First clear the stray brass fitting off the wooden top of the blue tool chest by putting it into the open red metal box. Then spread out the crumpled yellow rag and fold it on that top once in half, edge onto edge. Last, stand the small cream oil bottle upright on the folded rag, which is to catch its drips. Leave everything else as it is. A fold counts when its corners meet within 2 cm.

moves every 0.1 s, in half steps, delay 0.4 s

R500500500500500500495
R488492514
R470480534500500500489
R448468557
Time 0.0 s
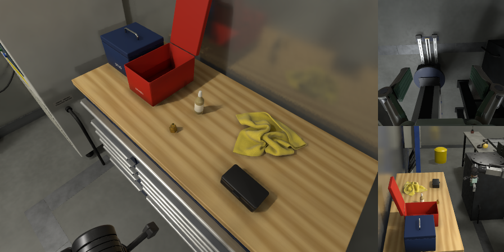C551 R465656262500600500573500431096e444601249

R432458574500500500491
R420452585
R417448590500500500492
R417448590
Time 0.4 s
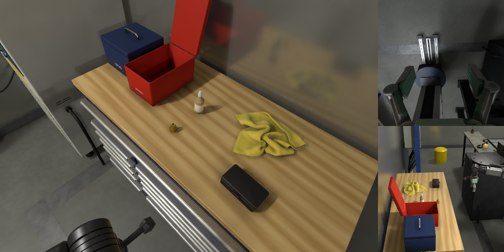C551 R462654265500600500573500431085e442600251

R417450590501500502493
R417448590
R418450589501500502496
R427454580
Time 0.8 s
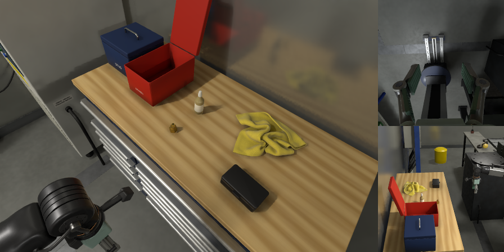C551 R448646280500600500573499431070e431593263

R441464565
R462476543
R479488522
R493496507
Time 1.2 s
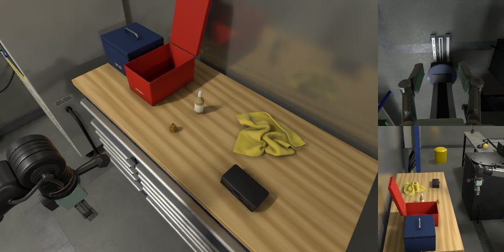C551 R434636296500600500573500431060e418585277

hold
hold
hold
B503500500
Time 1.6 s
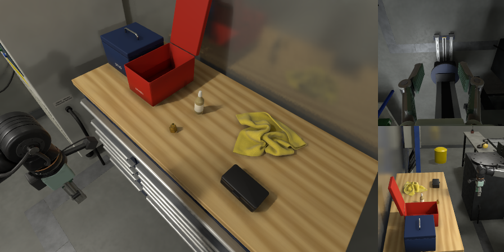C551 R427632303500600500573500431060e412581285

B511500500
B521500500
B532500500
B541500500
B549500500
B555500501
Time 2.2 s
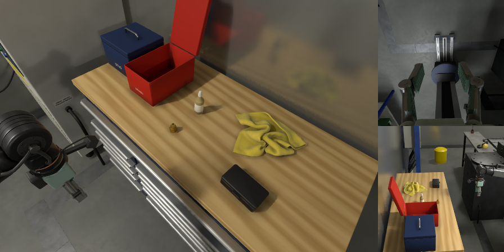C551 R428632305500600500573500431060e413581286

B561500501
B564499500
B566499500
B566500500
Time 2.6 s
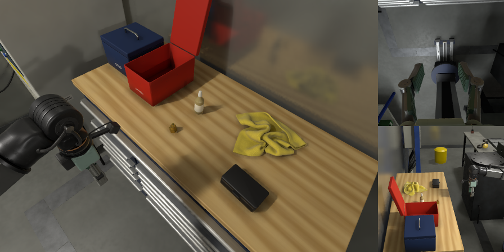C551 R440632317500600500573500431060e425581299

B564500500
B561500500
B556500501
B549500501
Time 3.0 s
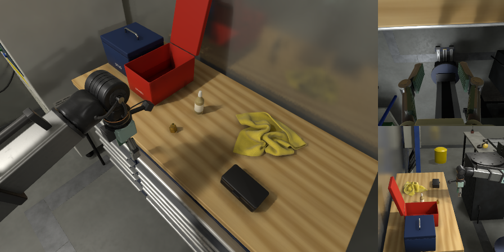C551 R460632338500600500573500431060e444581319

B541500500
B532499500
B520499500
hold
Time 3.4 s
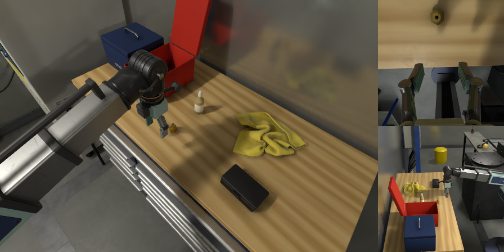C551 R478632358500600500573500431060e463581339

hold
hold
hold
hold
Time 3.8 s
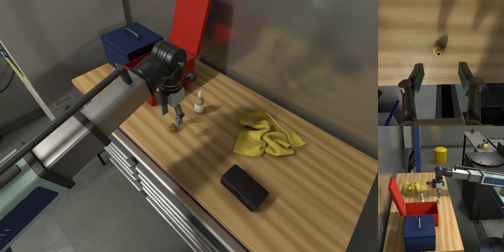C551 R489633369499600500573500431060e473581350

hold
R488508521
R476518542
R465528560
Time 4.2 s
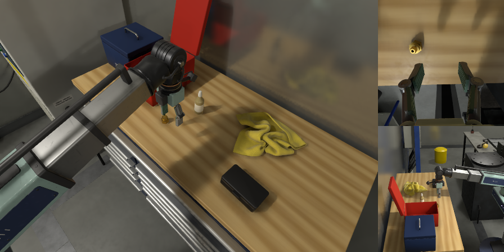C551 R488632368500600500573500431060e473581349

R463532561
R471536548
R482542533
R492544516
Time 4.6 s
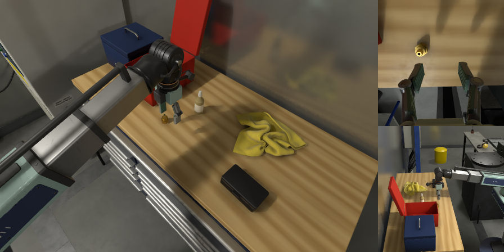C551 R485634373500600500573500431060e471582352

R496546505
R500546500
R500542500
R500528500
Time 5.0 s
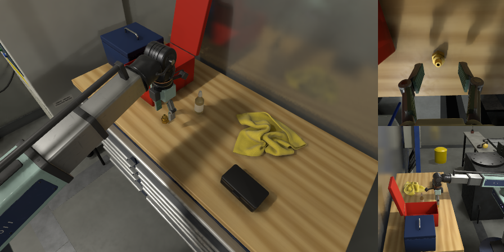C551 R481642381500600500573500431060e467589361

hold
hold
hold
hold
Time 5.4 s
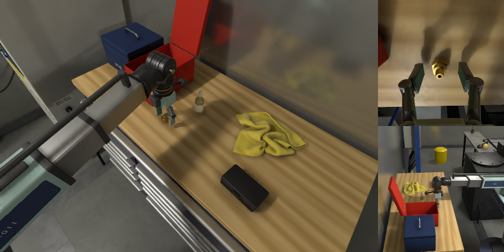C551 R481649381500600500573500431060e466594361

R500500500500500500470
hold
hold
hold
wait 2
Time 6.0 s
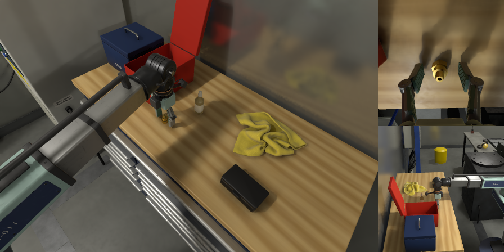C551 R480650381500600500573500431060e466596361

R500500500500500500470
hold
hold
hold
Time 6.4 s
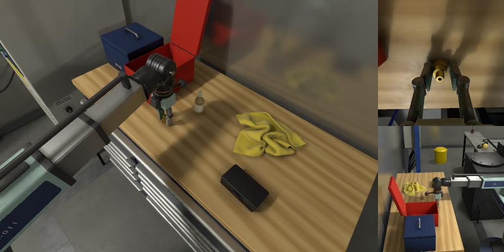C551 R480650381500600500573500431030e466596361

R500484500
R500456500
R500426503
R501406509
R500398527
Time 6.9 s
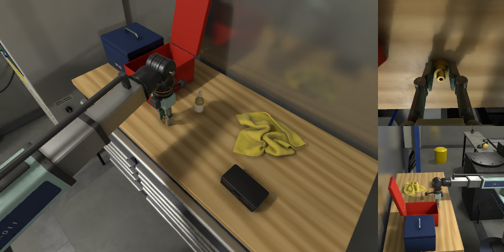C551 R480650381500600500573500431025e466596361

R499398553
R495406578
R494414593
R495422605
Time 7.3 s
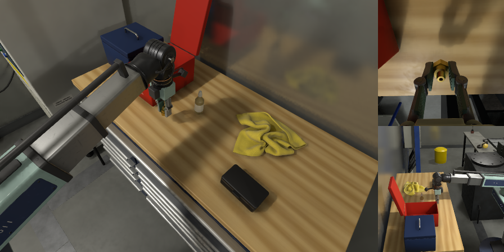C551 R481637382500600500573500431025e466586361

R495432612
R492442619500502500500
R493454623
R493470626
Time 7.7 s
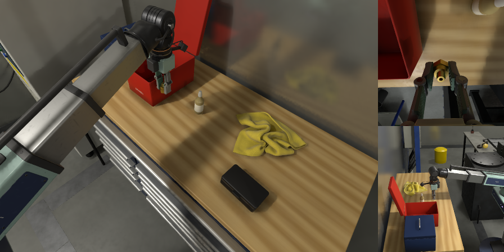C551 R480620396500600500573500431025e467571373

R493488631
R493518621
R493554603
R496590572
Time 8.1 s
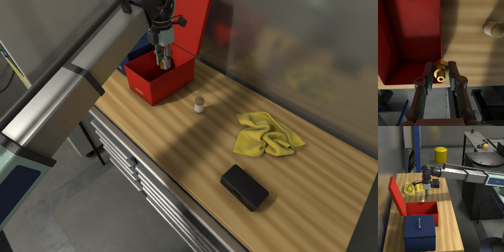C551 R479609420500600500572500431025e467559399

R498614538
R498622514
R498620501
R500604500
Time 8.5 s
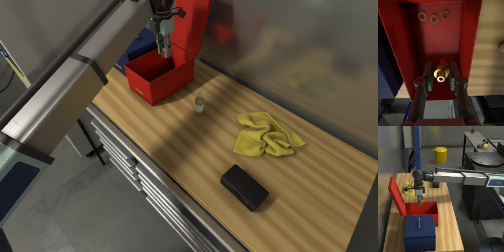C551 R478617439500600499572500431025e467566418

R500580500
R500560500
R500548500
R500536500
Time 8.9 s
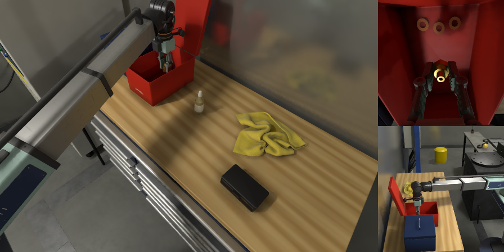C551 R477636441500600500572500431025e467581419

R500520500
hold
hold
hold
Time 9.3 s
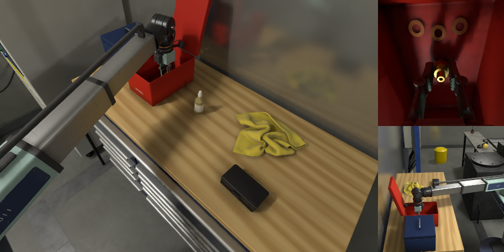C551 R478647441500600500572500431025e467592419

hold
R500500500500500500508
hold
R500500500500500500521
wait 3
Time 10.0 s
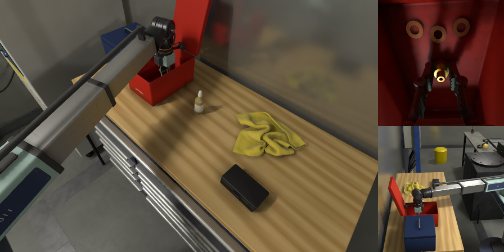C551 R478649441500600500572500431025e467594418

R500486500
R500460500
R500428500
R500402500
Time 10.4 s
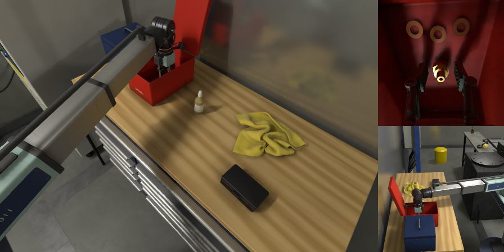C551 R478649441500600500572500431046e467594418

R500384500
R500378500
R511380492500496500500
R532392479500490500500
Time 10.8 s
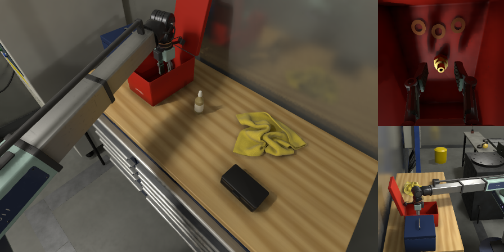C551 R478641441500600500572500431046e467589419

R558416461500480500497
R582446446500472500500
R596472435500466500496
R604492432500464500500
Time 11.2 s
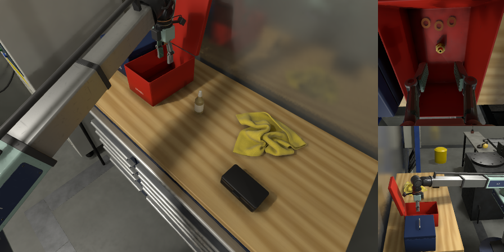C551 R479619440500600500573500432046e467570419

R604502432500464500500
R604508432499462498500
R604516432499462498496
R604522432499462498500
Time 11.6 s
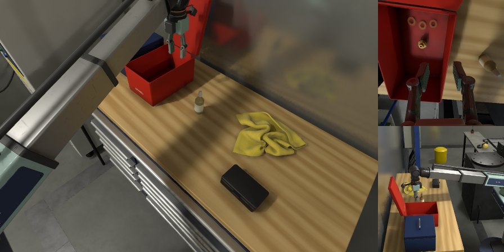C551 R493610431500600500584500445042e479560411

R601528432500462500500
R600532433500462500500
R598536434500462500497
R599540436499464498500
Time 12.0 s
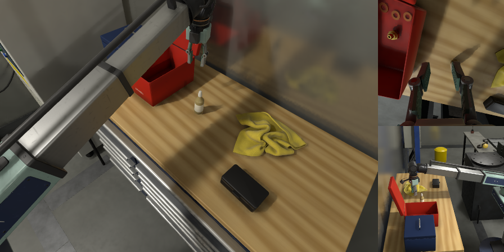C551 R512612418500600500594500466038e495561400

R598546437499466498500
R596552438499468498500
R592556439500468500497
R590558440500468500500
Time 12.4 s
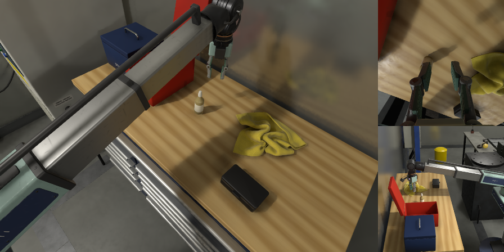C551 R532618405500600500600500492035e515567387

R579554448500472500500
R564544459500478500500
R542528472499484498500
R521516485
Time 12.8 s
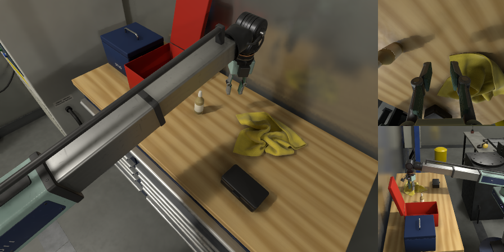C551 R546627395500600500600500510032e527573380

hold
hold
hold
hold
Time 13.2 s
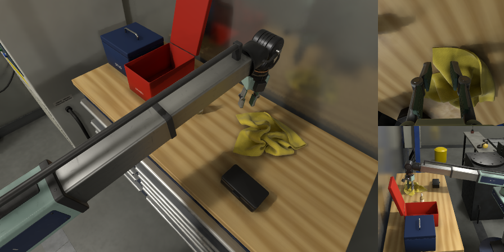C551 R557634388500600500597500523032e538581373

R498526501
R496550501
R496566501
R497564502
R498556501
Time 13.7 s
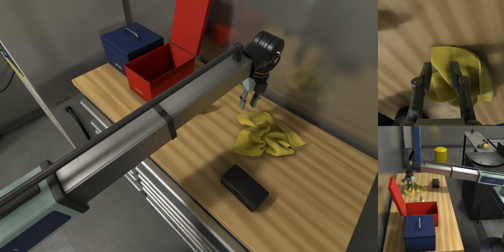C551 R557635388500600500597500524032e538581372

R500546500500500500492
R500530500
R503514500500500500484
hold
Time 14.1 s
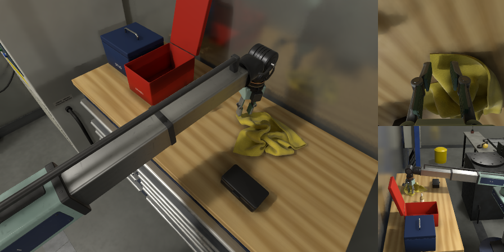C551 R557646388500600499597500524032e538590372

R506504501500500500492
R506504501
R506504501501500502495
R504504502501500502495
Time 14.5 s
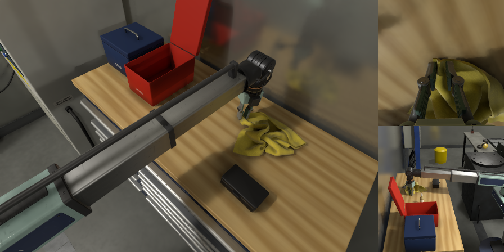C551 R557650388500600500597500524017e538595372

R504504502
R504504502
hold
R503504500
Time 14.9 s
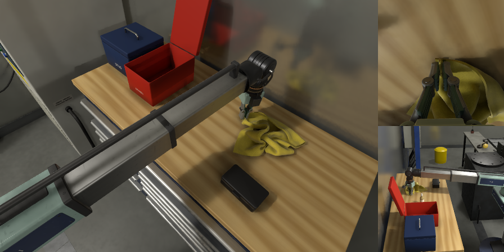C551 R558650388500600500597500524005e539595372

R503504500
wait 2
R499486513499516498500
R500466527499532498500
R502450550500552500500
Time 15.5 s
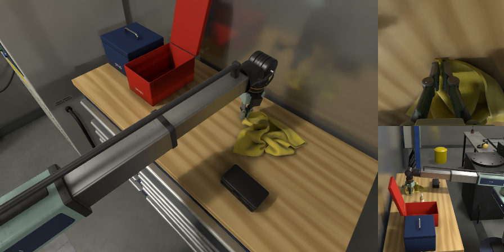C551 R558650388500600500597500524005e539595372

R508446566500564500500
R523464582500572500500
R534488589502572499500
R538516576508570497500
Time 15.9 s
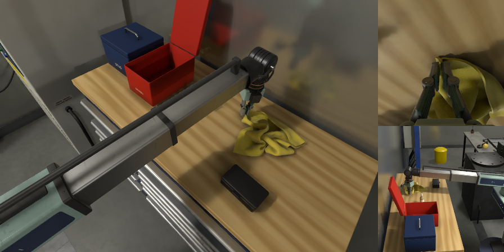C551 R558647391500600500599500512005e539593374

R533534555513568493500
R525538534516556491500
R515532521513542491500
R510520510508526494500
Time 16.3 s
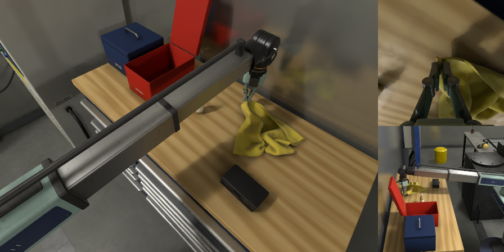C551 R563642407501600501593499464005e545588390

hold
R501502502
hold
hold
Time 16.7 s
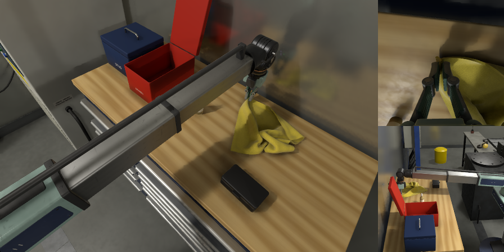C551 R567648412506600507580499440005e545592391

R500500500500500500523
hold
hold
hold
hold
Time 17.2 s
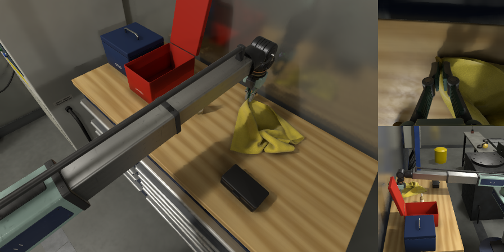C551 R567648412507599507578499438005e545594391

hold
R500484500
R498458501
R499436491500498500500
R502426472498498501500
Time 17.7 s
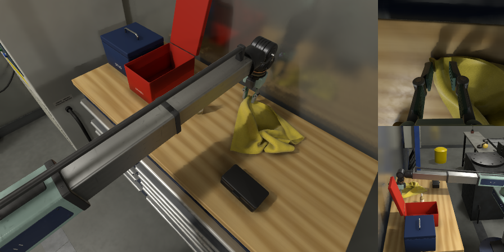C551 R567648412507599507578499438028e545594391

R507438441498496501500
R513460409497494502500
R518482388495492504500
R521492379495492504500
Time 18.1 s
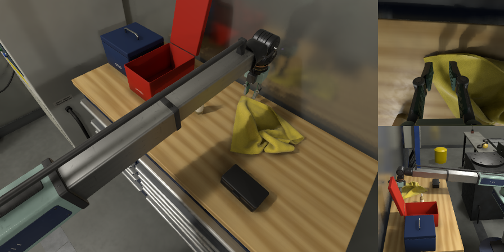C551 R567641411507599507579499438028e545588391

R521494376495492504500
R519494376495492504500
R520494377495490504500
R520494377495490504500
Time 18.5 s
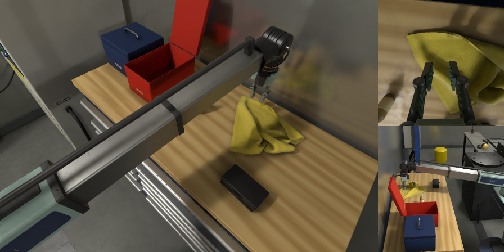C551 R569634395505600506581499441028e547581379

R520496377495492504500
R519496380495492504500
R518496391495494504500
R516496412495494504500
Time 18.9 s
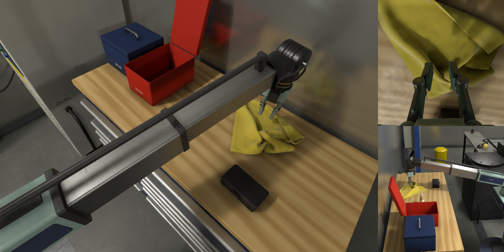C551 R573633373503600504584499446028e550580359

R508496440
R505498469
hold
hold
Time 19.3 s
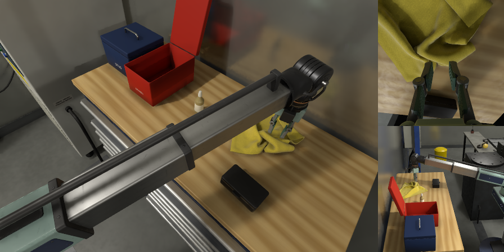C551 R576632352501600501586500450028e554579341

hold
R503506500500514500500
R506514501500530500503
R510522503500550500500
R512530503500564500504
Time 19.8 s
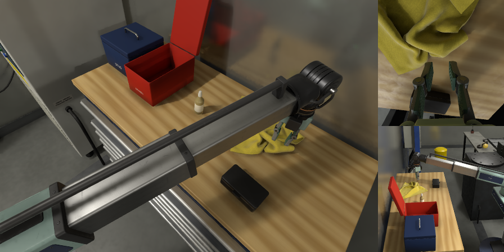C551 R577631347500600500587500451028e555579335

R514534502500576500500
R514536502500582500500
R514534502500580500500
R514532502500574500500
